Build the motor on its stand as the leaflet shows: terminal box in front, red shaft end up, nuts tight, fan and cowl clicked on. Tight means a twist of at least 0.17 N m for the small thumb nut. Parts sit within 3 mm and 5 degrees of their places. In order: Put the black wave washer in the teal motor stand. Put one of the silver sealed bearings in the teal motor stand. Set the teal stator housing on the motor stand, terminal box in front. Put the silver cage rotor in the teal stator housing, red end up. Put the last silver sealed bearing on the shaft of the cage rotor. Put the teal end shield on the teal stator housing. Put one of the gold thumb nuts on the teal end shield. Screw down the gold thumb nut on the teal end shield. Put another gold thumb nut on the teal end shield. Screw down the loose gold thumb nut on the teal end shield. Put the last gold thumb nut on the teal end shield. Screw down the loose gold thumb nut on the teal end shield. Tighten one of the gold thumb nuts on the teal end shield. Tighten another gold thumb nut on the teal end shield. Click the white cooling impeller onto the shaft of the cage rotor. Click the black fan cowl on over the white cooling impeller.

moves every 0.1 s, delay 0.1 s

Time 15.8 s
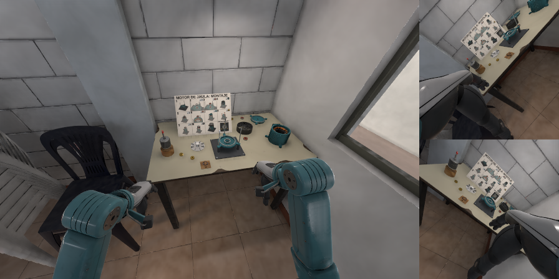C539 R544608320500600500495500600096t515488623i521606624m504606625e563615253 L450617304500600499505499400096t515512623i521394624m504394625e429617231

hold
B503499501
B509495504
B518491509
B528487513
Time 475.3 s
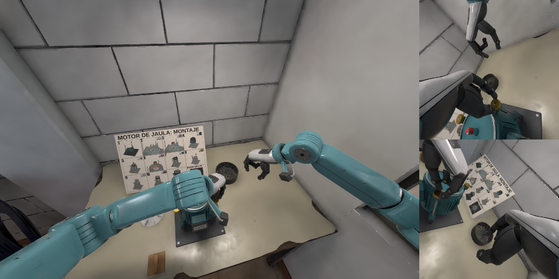C539 R542612336500600500431500572023t515520624i515574626m506543574e613579272 L505617313500600500453500412000t503463623i527443625m507455569e425595280

Lt511509501i489492500m500501504
Lt511509501
Lm500501503
Li497498500
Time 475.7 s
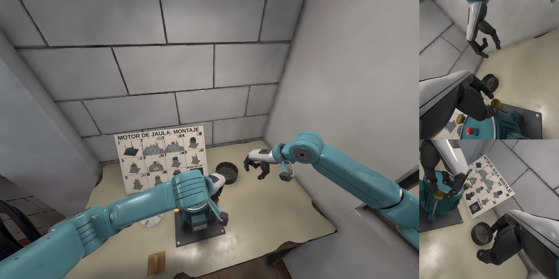C539 R542612336500600500431500573023t515520624i515574626m506543574e613579272 L505617313500600500453500412010t513470624i517436625m507456573e425595280

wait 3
Lt500503500i500497500
Lt500507500i500494500
Li500494500
hold
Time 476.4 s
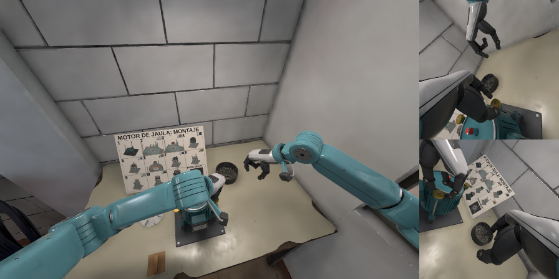C539 R542612336500600500431500573023t515520624i515574626m506543574e613579272 L505617313500600500452500412016t515475624i515432625m507456574e425595279

hold
hold
L500500500500499500500
L499500499499494500500
L498500498499490500500
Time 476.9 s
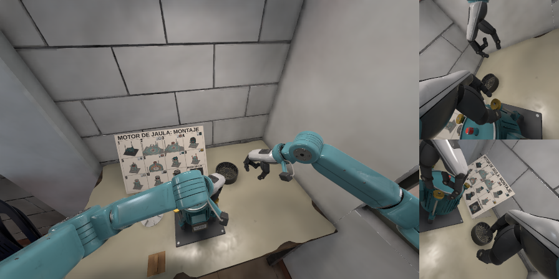C539 R542612336500600500431500573023t515520624i515574626m506543574e613579272 L505617313500600500454500411022t515479624i515428625m507456574e425595279

L499502498499492500500
L499505499500497501500
L500507500
L500506501
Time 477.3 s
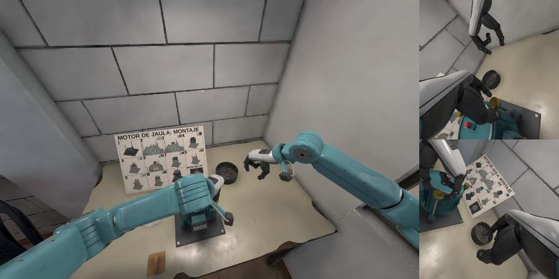C539 R542612336500600500431500573023t515520624i515574626m506543574e613579272 L505619313500600499462499408022t515479624i515428625m507456574e427596279

hold
L500501500
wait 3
Lt501495500i500504500
L501500500t501494500i500505500
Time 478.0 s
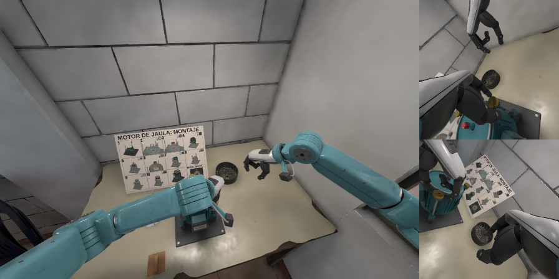C539 R542612336500600500431500573023t515520624i515574626m506543574e613579272 L505620313500600500462499408022t515479624i515428625m507456574e427597278

Lt500494500i500505500
Lt500495500i500505500
Lt500496500i500505500
Lt500496500i500505500
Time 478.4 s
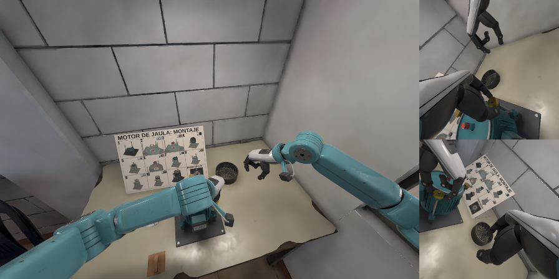C539 R542612336500600500431500573023t515520624i515574626m506543574e613579272 L505620313499600500462499408012t515472624i515434626m507456574e427597278

Lt500496500i500501500
Lt500495500
Lt500495500
L501501499t500498499i501504499
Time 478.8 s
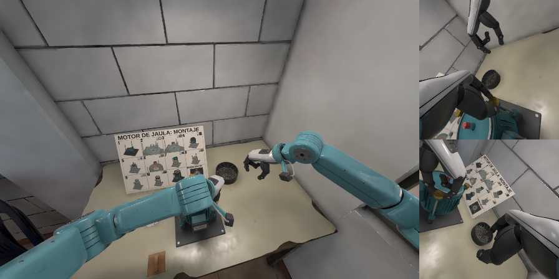C539 R542612336500600500431500573023t515520624i515574626m506543574e613579272 L505619313499600500462499408007t516468625i515436626m507456574e428597278

Lt500494498i501509498m499500499
Lt500491497i501512497m500500497
hold
Lm500500497
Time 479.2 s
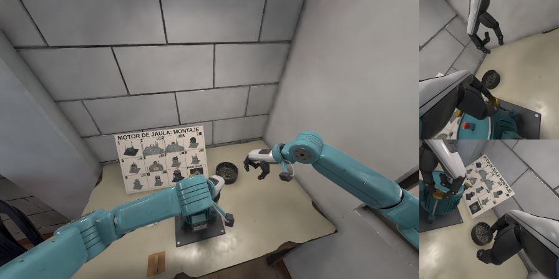C539 R542612336500600500431500573023t515520624i515574626m506543574e613579272 L505620313500600500462499408004t516467624i515439625m507456572e428597278

Lm500500497
Lm500500497
Lm500500497
hold
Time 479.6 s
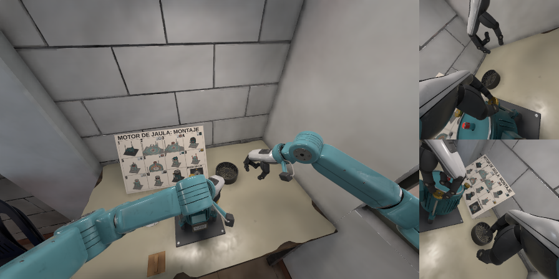C539 R542612336500600500431500573023t515520624i515574626m506543574e613579272 L505620313500600500462499408004t515466624i515439625m507456568e428597278

Lm500500497
Lm500500497
hold
Lm499499498
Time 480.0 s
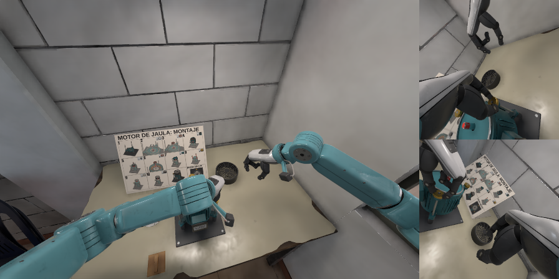C539 R542612336500600500431500573023t515520624i515574626m506543574e613579272 L505620313500600500462499408004t515466624i515439625m507456565e428597278

hold
hold
Lm500500499
hold
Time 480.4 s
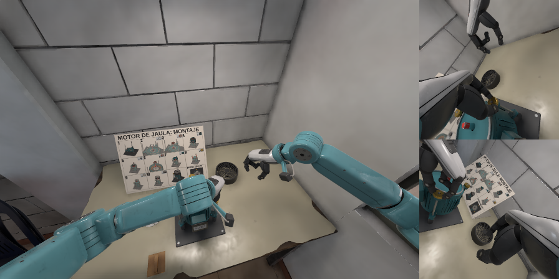C539 R542612336500600500431500573023t515520624i515574626m506543574e613579272 L505620313500600499462499408005t515467624i515439625m506455563e428597278

hold
hold
hold
hold
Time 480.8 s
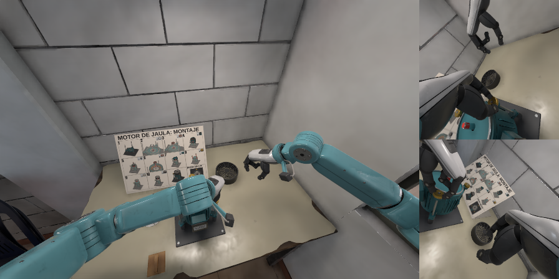C539 R542612336500600500431500573023t515520624i515574626m506543574e613579272 L505620313500600500462499408004t515467624i515439625m507455562e427597278

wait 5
Lt502487496i503514495m500500501
Lt502483494i503518493
hold
Lt502483494
Lm500500499
hold
hold
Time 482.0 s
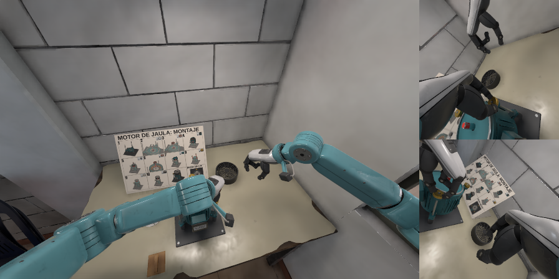C539 R542612336500600500431500573023t515520624i515574626m506543574e613579272 L505620313499600500462499408004t514466624i516439625m507455563e428597278

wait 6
Lt503484495i503517494
Lt503485495i503515495
L500500500500503500500t502487496
L500500500500506500500i502514496
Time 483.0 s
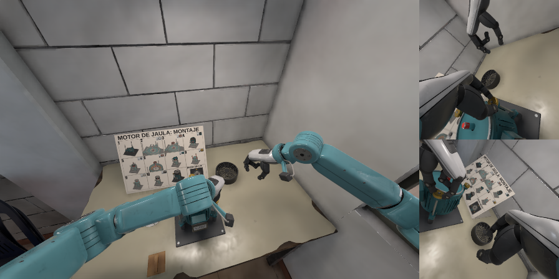C539 R542612336500600500431500573023t515520624i515574626m506543574e613579272 L505620312500600499461499408004t514466624i516439625m507455562e428597278

L500500500500507500500t502488496i501513496
L500501500500507500500
L500501500500507500500
L501500500500507500500t502488497
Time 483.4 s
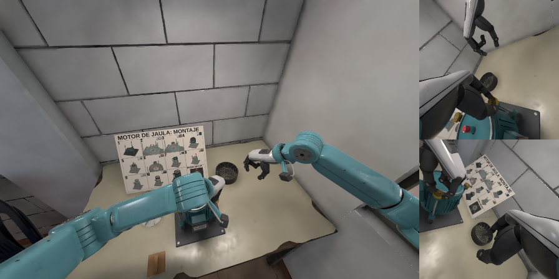C539 R542612336500600500431500573023t515520624i515574626m506543574e613579272 L505620313500600499452499412004t514466624i516439625m507455562e425596279

L501500500500507500500
L500501500500507499500
L500501500500507500500i502512496
L500500500500507500500
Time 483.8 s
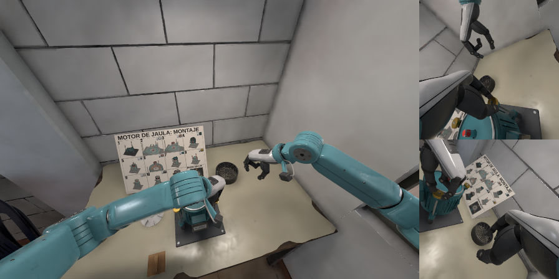C539 R542612336500600500431500573023t515520624i515574626m506543574e613579272 L505620313500600500443500418004t515466624i515439625m507455562e423595279

L500500500500507500500i502513496
L500500500500507500500
L500501500500507500500
L500501500500507500500
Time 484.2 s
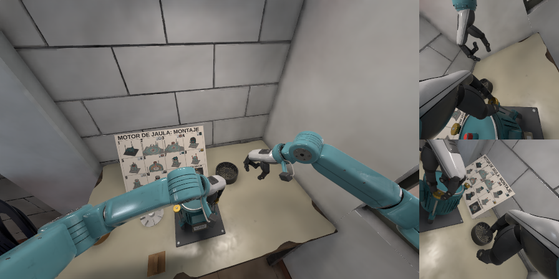C539 R542612336500600500431500573023t515520624i515574626m506543574e613579272 L505620313500600500435500424004t516467624i515439625m507455562e421594279

hold
hold
hold
hold
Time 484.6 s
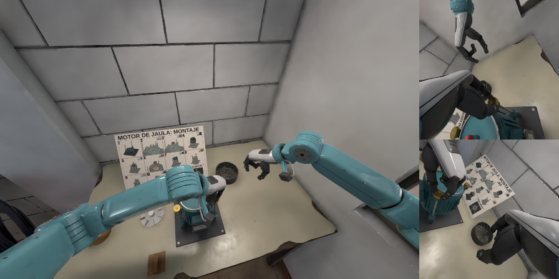C539 R542612336500600500431500573023t515520624i515574626m506543574e613579272 L505620313500600499432500427004t515466624i515439626m507455562e420593280

hold
hold
hold
hold
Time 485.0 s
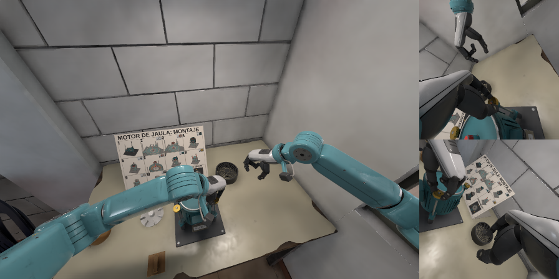C539 R542612336500600500431500573023t515520624i515574626m506543574e613579272 L505620313500600499432499427004t515467624i515439626m507455562e420593279

hold
hold
hold
hold
hold
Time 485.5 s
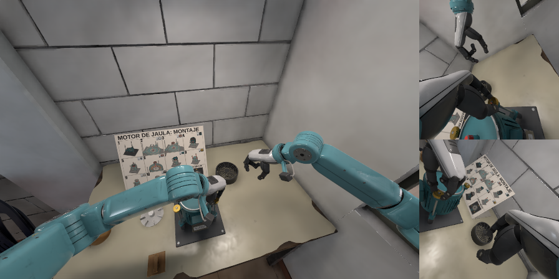C539 R542612336500600500431500573023t515520624i515574626m506543574e613579272 L505620313500600499432499427004t515467624i515439626m507455562e420593280

hold
hold
hold
hold
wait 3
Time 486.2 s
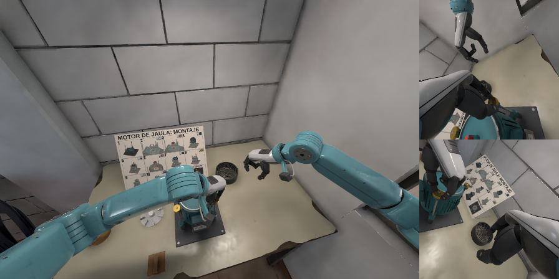C539 R542612336500600500431500573023t515520624i515574626m506543574e613579272 L505620313500600500432500427004t515467624i515439626m507455562e420593280

hold
hold
hold
hold
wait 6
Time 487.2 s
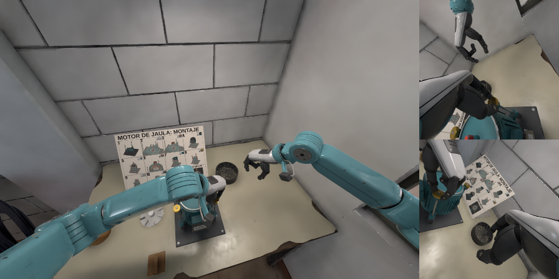C539 R542612336500600500431500573023t515520624i515574626m506543574e613579272 L505620313500600499432500427004t515467624i515439626m507455562e420593280

hold
hold
hold
hold
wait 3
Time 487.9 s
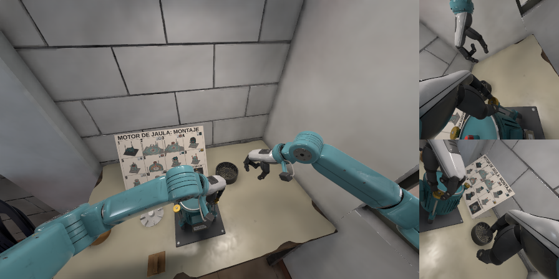C539 R542612336500600500431500573023t515520624i515574626m506543574e613579272 L505620313500600500432500427004t515467624i515439626m507455562e420593280

hold
hold
hold
hold
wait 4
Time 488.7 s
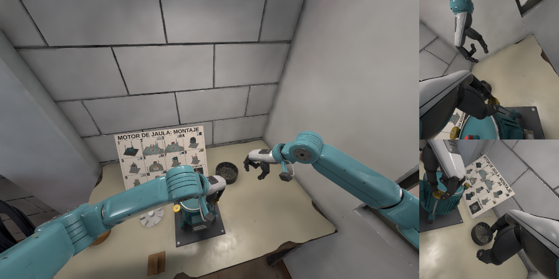C539 R542612336500600500431500573023t515520624i515574626m506543574e613579272 L505620313500600500432500427004t515467624i515439626m507455562e420593280

Lt501492498i501508498
Lt500499500i500501500m500500501
Lt500501500i500499500
Lt500503500i500497500m500501502
Lt501504499i500496499m500501504
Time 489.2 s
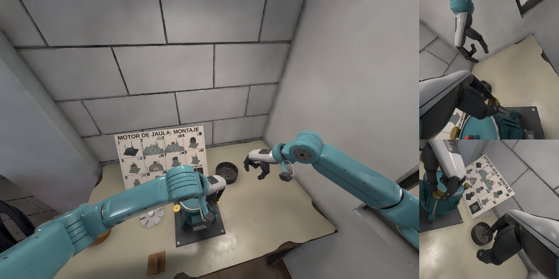C539 R542612336500600500431500573023t515520624i515574626m506543574e613579272 L505620313500600500432500427007t514468625i515438626m507455563e420593280

Lt501508499i500492499m499500506
Lt501506500i500495500m499500506
Lm500500506
L500500500500494500500m500501504
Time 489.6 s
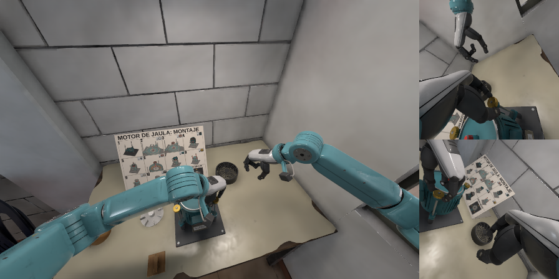C539 R542612336500600500431500573023t515520624i515574626m506543574e613579272 L505620313500600499432500427016t515475624i515431625m506456569e420593279

L500500500500476500500m500500503
L501500500500461500500e529513496
L501499500500454500500
L500499500500460501500m500500501
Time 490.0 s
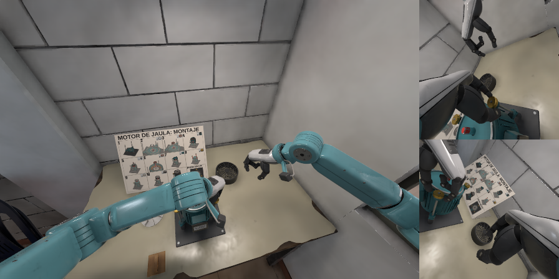C539 R543612336500600500431500573023t515520624i515574626m506543574e613579272 L505620312500600499456499410018t515476625i515430626m506456573e426596278

L500500500501477501500
L500500500
hold
L500499500500500500500t500495500i500505500
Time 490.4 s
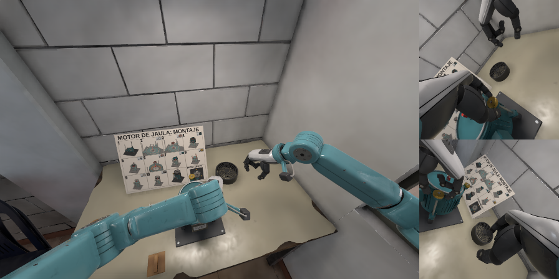C539 R542612336500600500431500573023t515520624i515574626m506543574e613579272 L505620312500600500492500400018t515476625i516430626m506457574e436599277

L500500500t500494500i500506500
Li500506500
Lt500495500i500507500
Lt500495500i500501500
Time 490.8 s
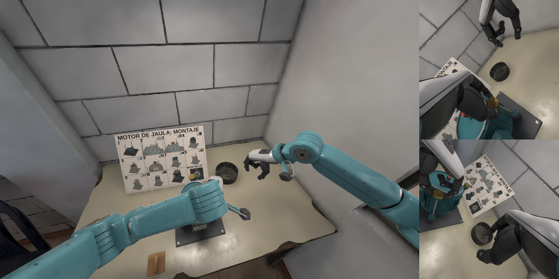C539 R542612336500600500431500573023t515520624i515574626m506543574e613579272 L505620313500600500492500400011t515471625i516435626m506456574e436599277

Lt500495500
Lt500494500i500499499
Lt500496499
Lt500496498i501507498m500500499
Lt500492497i501511498m500500497
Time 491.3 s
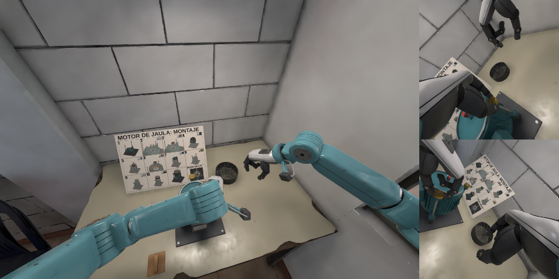C539 R542612336500600500431500573023t515520624i515574626m506543574e613579272 L505620312500600500492500400005t516467625i516436625m506456574e436599277

Lt500491497i501511497
Lt500490497i501511497m500500497
Lm500500497
Lm500500497
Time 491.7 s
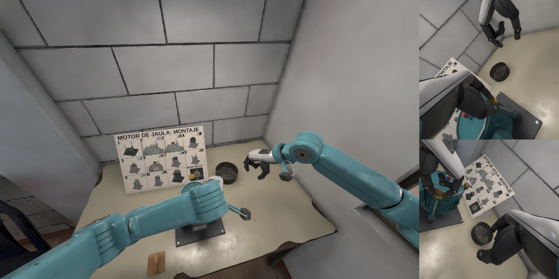C539 R542612336500600500431500573023t515520624i515574626m506543574e613579272 L505620313500600500492500400003t517466624i516439625m507456571e436599277

Li502511497m500500497
L499500500500502500500m500500497
L499500500500509500500
L499501500500517500500t499490497m500500497
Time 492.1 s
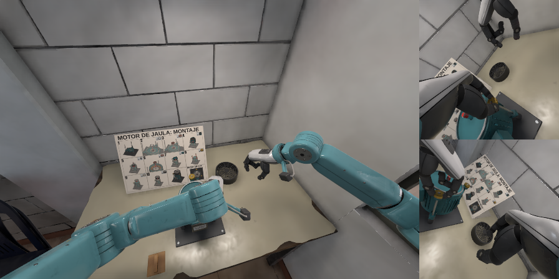C539 R542612336500600500431500573023t515520624i515574626m506543574e613579272 L505620313500600500489500401003t517466624i516439625m507456567e436599277

L499501500500524500500m500500497
L498501500500530499500e471489505
L498501501500535499500m500499498
L499501501500535500500
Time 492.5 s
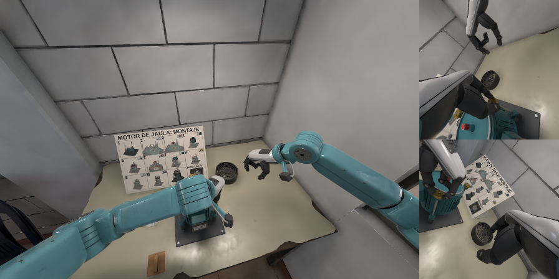C539 R542612336500600500431500573023t515520624i515574626m506543574e613579272 L505620313499600500454500411004t518466624i516439626m507456564e427597279

L501500500499528500500
L501500499499519499500
L500500500500510499500
hold
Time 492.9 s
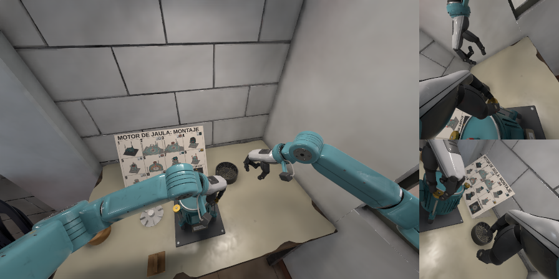C539 R542612336500600500431500573023t515520624i515574626m506543574e613579272 L505619312500600500426500433004t518466624i516439626m507455563e419592281

hold
hold
hold
L499501501
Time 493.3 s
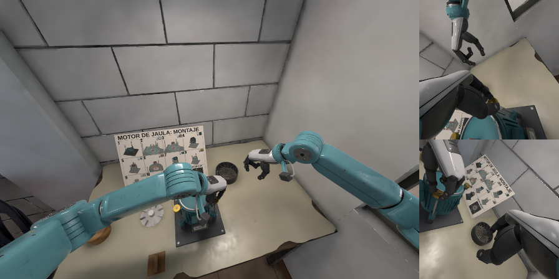C539 R542612336500600500431500573023t515520624i515574626m506543574e613579272 L505620312500600500425500434004t519466624i516439626m507455563e418591281

Lt498491497i501509497
Lt498497499i500504499m500500501
Lt499501500i500499500m500500502
Lt499502500i500499500
Lt499503500i500497500m500501502
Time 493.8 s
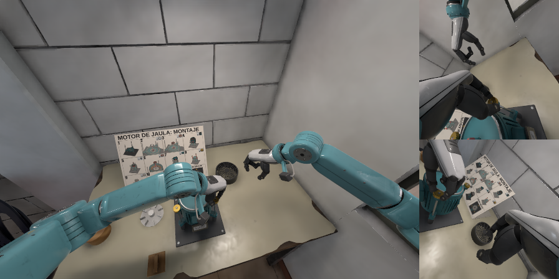C539 R542612336500600500431500573023t515520624i515574626m506543574e613579272 L505620313500600500425500434006t519468624i516437626m507455564e418591281

Lt499504500i500496500m500501502
Lt498508500i500492500m499501505
Lm499500506
Lt498505500m499500506
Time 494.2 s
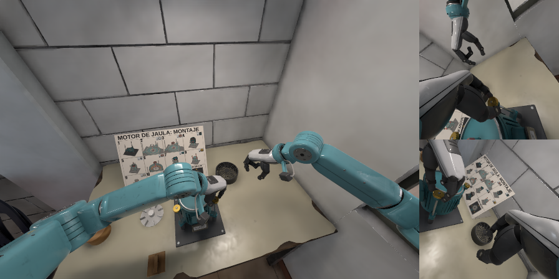C539 R542612336500600500431500573023t515520624i515574626m506543574e613579272 L505620313500600500425499434015t517474624i516431626m506456568e418591280

Lm500500502
Lm500500502
Lt499501500m500500502
L500500500500499500500
L500500500500490500500
L500500500500478500500
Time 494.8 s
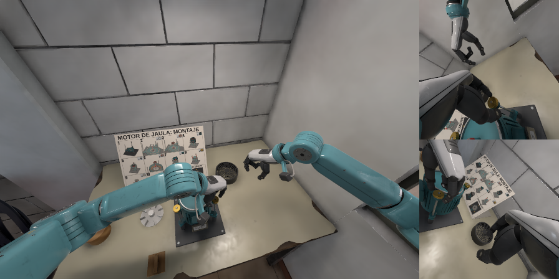C539 R542612336500600500431500573023t515520624i515574626m506543574e613579272 L505620313500600500426500433020t515478624i516428626m506456574e418591280

L501500499500471500500
L501500499500470500500
L500500500500479500500
hold
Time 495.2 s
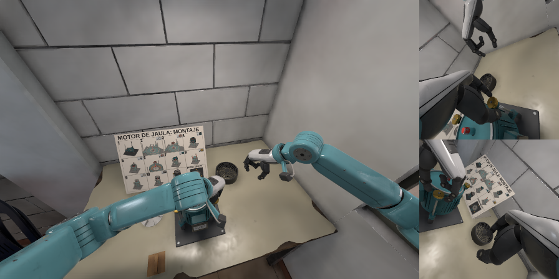C539 R542612336500600500431500573023t515520624i515574626m506543574e613579272 L505620312500600499455499411021t515478624i516428626m506456574e425596278

hold
hold
hold
hold
L499500500500496500500
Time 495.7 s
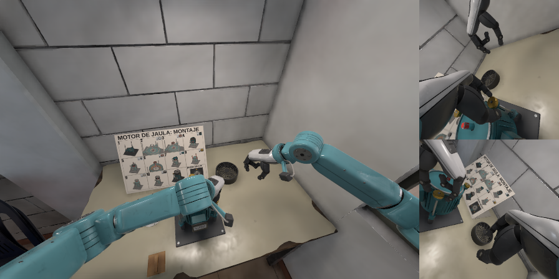C539 R542612336500600500431500573023t515520624i515574626m506543574e613579272 L505620312500600499462499408021t515478624i516428626m506456574e427597278

L499501500500480501500
L500501500500466500500e531507497
L501500500500474500500
hold
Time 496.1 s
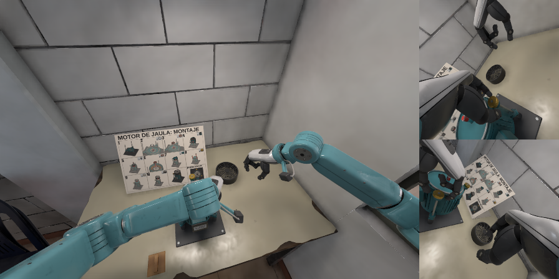C539 R543612336500600500431500573023t515520624i515574626m506543574e613579272 L505620313500600499486499401021t515478624i516428626m506456574e434599277

L499500500500498500500
Lt500497500i499504499
Lt500491500i500510499
Lt500488500i500513500
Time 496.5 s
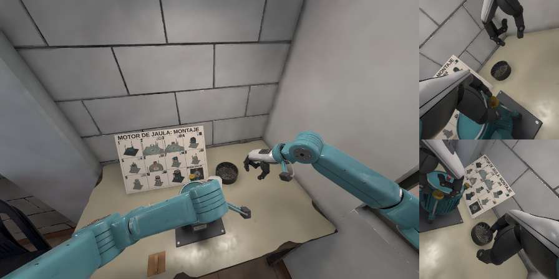C539 R542612336500600500431500573023t515520624i515574626m506543574e613579272 L505620313501600499496499400020t515478624i516429626m506456574e436599277

Lt500499500i500502500
Lt500495499i500505499m500500499
Lt501489497i501510497m500500497
Lt501489498i501510498
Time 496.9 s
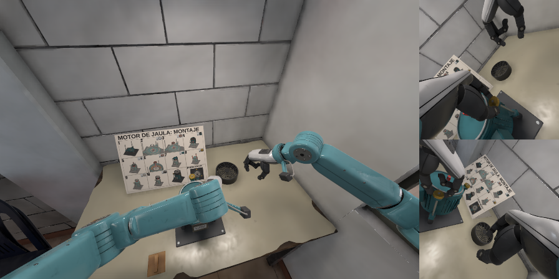C539 R542612336500600500431500573023t515520624i515574626m506543574e613579272 L505620313501600499496499400009t515471624i515437625m506456574e436599277

Li501509498m500500497
Lt501492498m500500497
Lm500500497
Lt502491498i502509497m500500497
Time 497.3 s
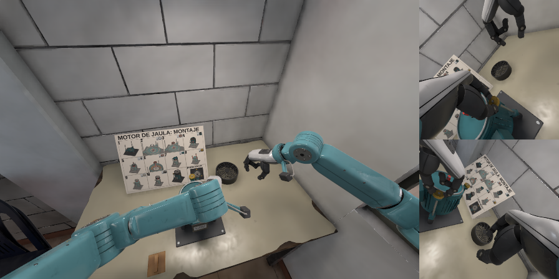C539 R542612336500600500431500573023t515520624i515574626m506543574e613579272 L504620313501600499496499400004t514467624i515440625m506456570e436599277

hold
Lt502486496i502514495m500500497
L503501499500502500500t503483494i503517494m500500497
L501500500500500500500t503482494i503518493m500500497
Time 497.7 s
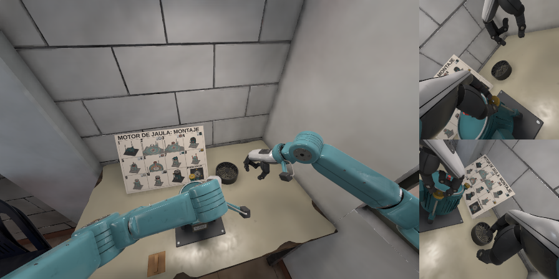C539 R543612336500600500431500573023t515520624i515574626m506543574e613579272 L504620313500600499496499400002t513466624i516440625m507456566e436599277

Lt504483494m500499498
hold
Lm500499499
Li502513495
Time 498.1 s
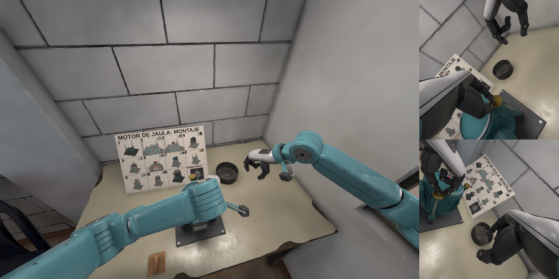C539 R542612336500600500431500573023t515520624i515574626m506543574e613579272 L503620313500600499497499400000t511457621i517446623m507455563e436599277

hold
Lt505497500
Lt505499500i502510496
Lt505501502i501508497
